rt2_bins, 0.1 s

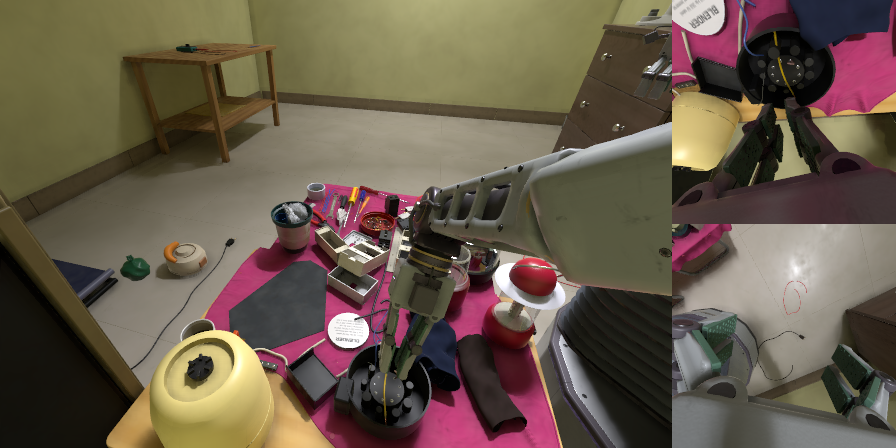R 465 -365 382, 0 0 -100, 0 -100 0, 112. L 316 578 125, -27 50 -82, -67 -71 -21, 15. Camera 128 787 567, 71 -40 -58, -48 -88 0

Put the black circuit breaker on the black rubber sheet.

0 128 128 128 128 128 128 0 128 128 133 128 128 128 221
